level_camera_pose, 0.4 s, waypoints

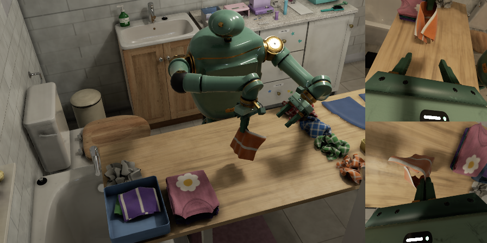R 183 1014 1220, -13 98 -11, -73 -17 -66, 2. L 365 1028 1289, -74 63 -23, -26 5 97, 70. Base. Camera 1243, -4 62 79, 100 7 0
R546753555487598489427483434002 L591757572426563477474505597070 B500500500

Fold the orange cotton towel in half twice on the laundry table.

R546753554484599493412483457004 L591759571
